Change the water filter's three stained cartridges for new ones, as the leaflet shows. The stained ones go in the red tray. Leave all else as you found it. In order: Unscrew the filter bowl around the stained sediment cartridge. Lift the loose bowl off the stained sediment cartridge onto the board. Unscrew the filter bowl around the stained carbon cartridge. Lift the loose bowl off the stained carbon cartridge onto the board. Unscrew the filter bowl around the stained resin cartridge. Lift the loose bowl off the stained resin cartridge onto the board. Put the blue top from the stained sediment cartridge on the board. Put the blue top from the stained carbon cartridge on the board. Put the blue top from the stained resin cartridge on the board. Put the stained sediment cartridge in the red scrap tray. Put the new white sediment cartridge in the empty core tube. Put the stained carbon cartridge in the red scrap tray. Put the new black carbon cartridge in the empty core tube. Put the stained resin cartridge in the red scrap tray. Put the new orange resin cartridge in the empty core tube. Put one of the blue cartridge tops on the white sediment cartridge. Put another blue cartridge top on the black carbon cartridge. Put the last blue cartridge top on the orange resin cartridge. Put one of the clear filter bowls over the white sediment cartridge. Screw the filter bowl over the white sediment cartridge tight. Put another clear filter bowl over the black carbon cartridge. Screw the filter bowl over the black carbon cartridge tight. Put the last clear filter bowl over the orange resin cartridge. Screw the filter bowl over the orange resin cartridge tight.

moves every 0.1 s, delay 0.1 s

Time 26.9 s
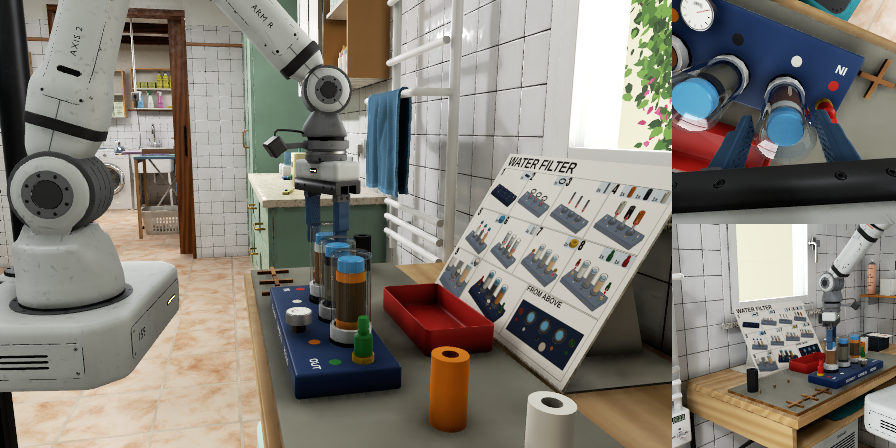C511 R496545448501600501451499587060e428426439

R500500500500556500500
R500500500500556500500
R499499500500556500500
R499500500500557500500
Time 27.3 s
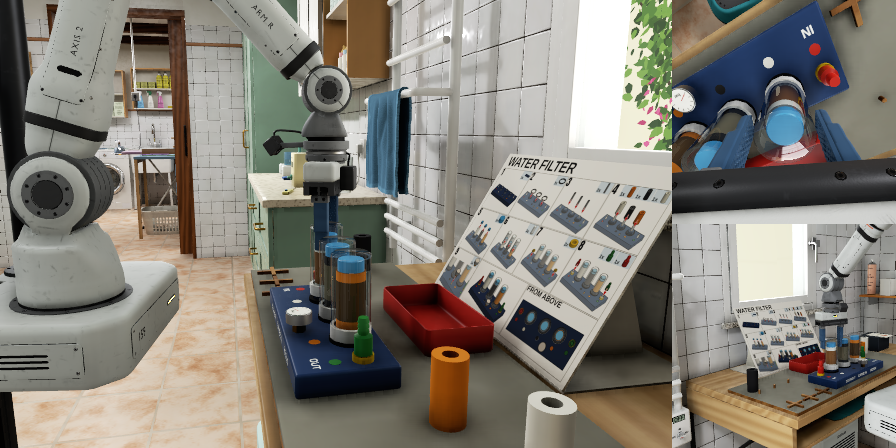C511 R497545449501600500541500591060e428426439

R499500501500557500500
R500500501500556500500
R500500500500556500500
R500500499500556500500
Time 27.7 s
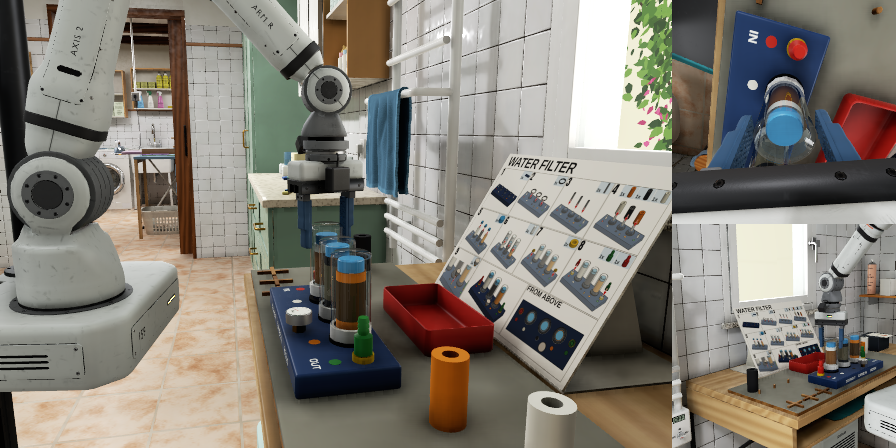C511 R497545449501600499592500540060e428426439

R500500500500556500500
R500499500500557500500
R500499500500557500500
R500499500500556500500
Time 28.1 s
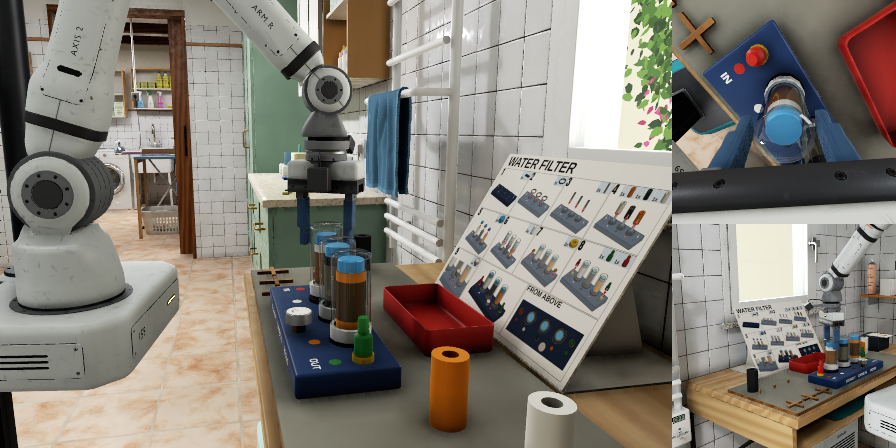C511 R498545448499600499586500450060e428426439

R500500500500552500500
R500500500500533500500
R500500500500513500500
hold
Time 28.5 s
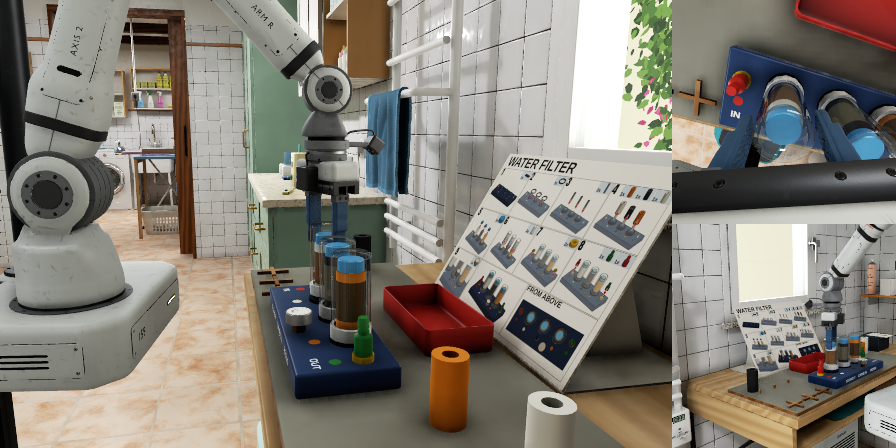C511 R498545448499600499551500414060e428426439

R500499500500500500482
hold
R500500500
hold
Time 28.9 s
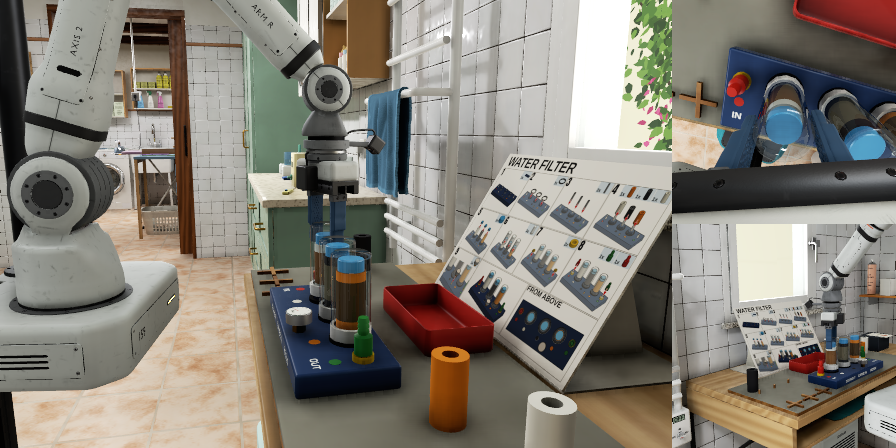C511 R498545448499600499551500414051e428426439

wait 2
R501500500500478499500
R501500499500457499500
R501500499500449499500
R501500500500448499500
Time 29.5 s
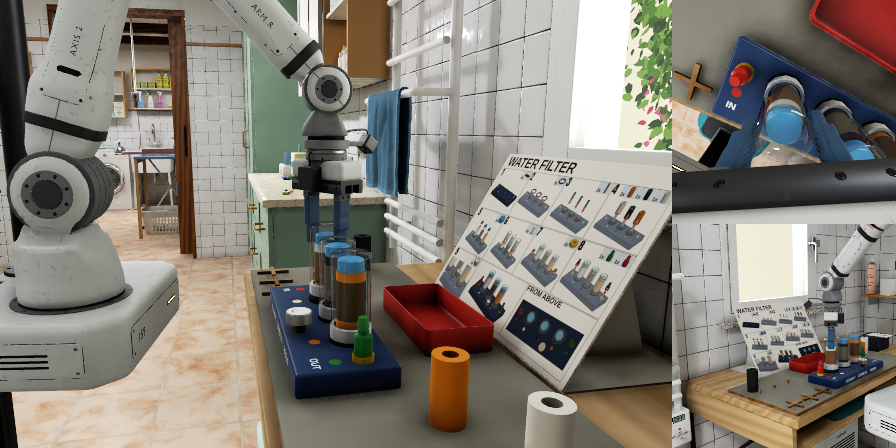C511 R498545448499600499575500434051e428426439

R501501500500448499500
R501501500500448499500
R500501500500448500500
R500500500500448500500
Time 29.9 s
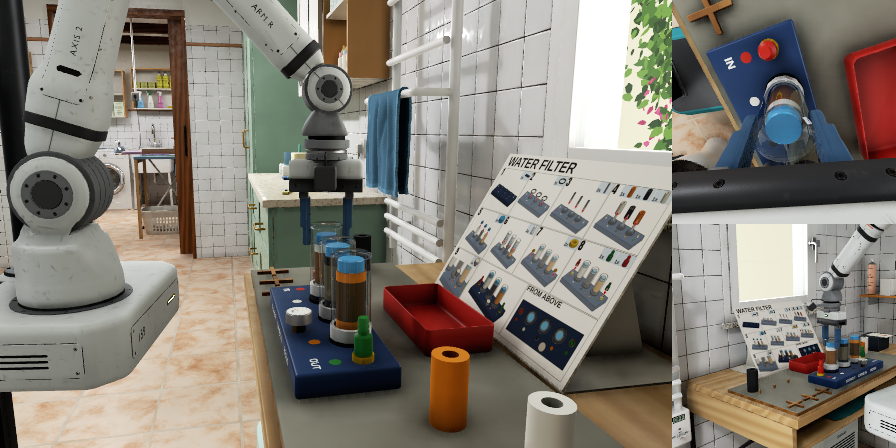C511 R498545449500600499600500504051e428426439

R500500500500448500500
R500500500501448500500
R500500500501449500500
R499500500500449500500
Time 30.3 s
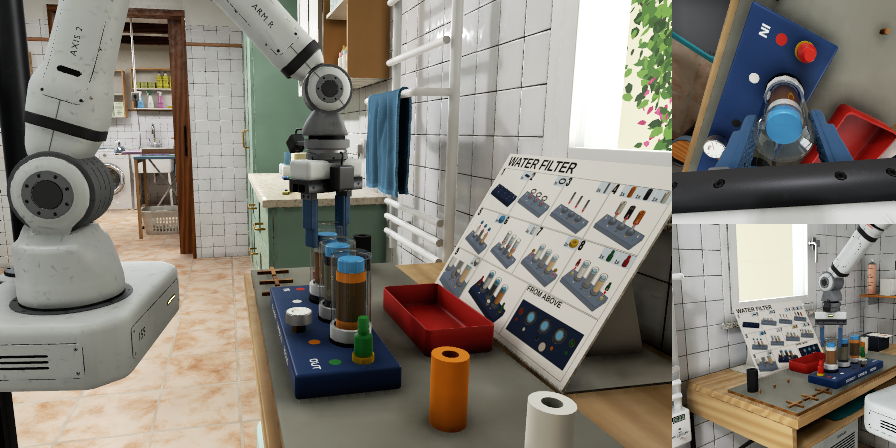C511 R497544449501600500569500572051e428426439

R499500500500448500500
R499500499501448500500
R499500499501448500500
R499500499500448500500
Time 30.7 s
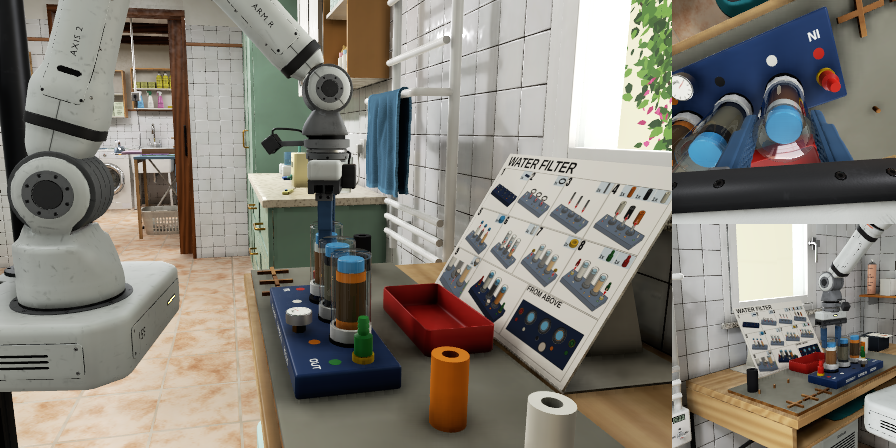C511 R496544449501600501500499600051e428426439

R499500499500448500500
R499500499500448500500
R499499499500448500500
R499499499500448500500
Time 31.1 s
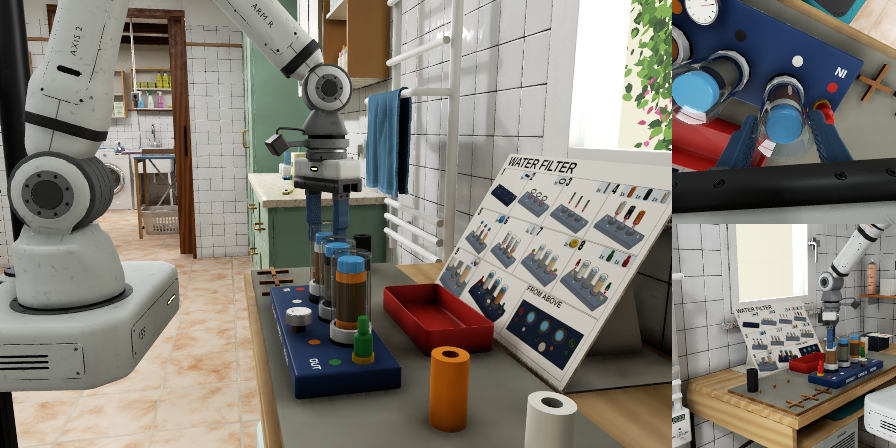C511 R496544448500600501431499572051e428426439

R499499499500448500500
R500499499500448500500
R500499498500448500500
R500498498500452500500
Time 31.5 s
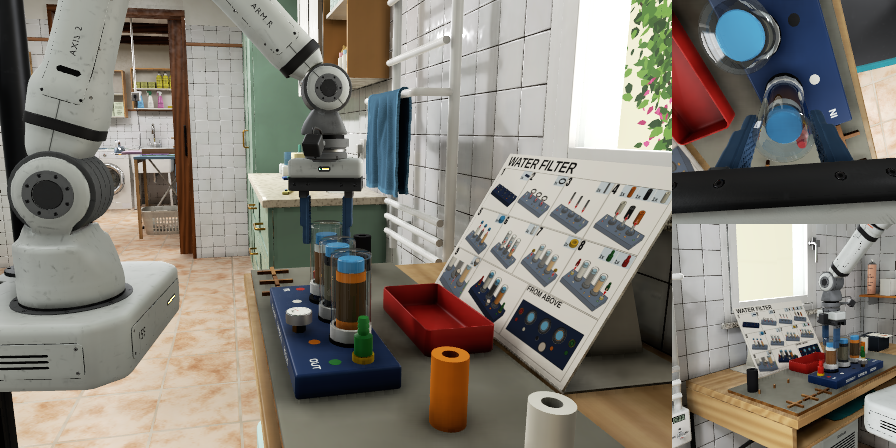C511 R496544448499600501400499504051e427426439

R500497499500470500500
R500497499500489500500
R500498499
hold
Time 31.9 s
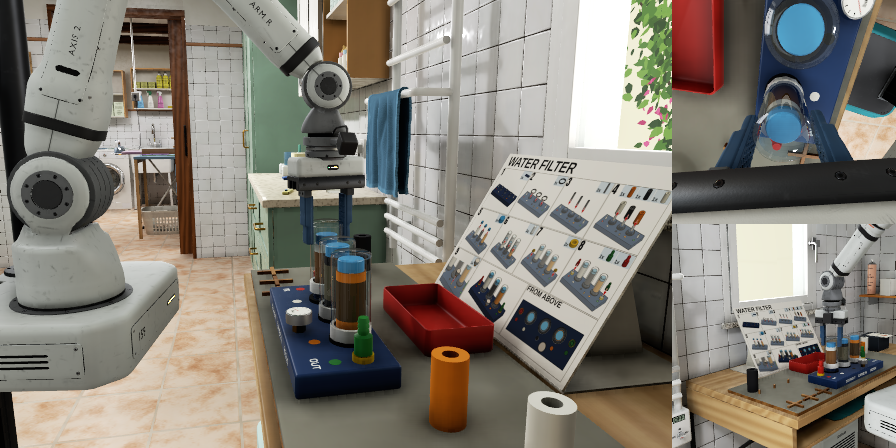C511 R496543447499600501409499459051e427426438

hold
R500485501
R499471501
R499460500
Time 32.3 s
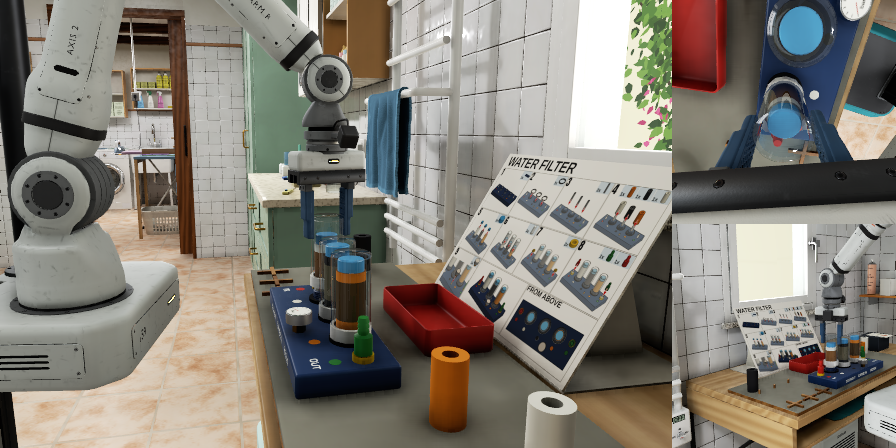C511 R497539447499600501409500459051e425425438

R501456499
R501459499
R499466499
R499480499
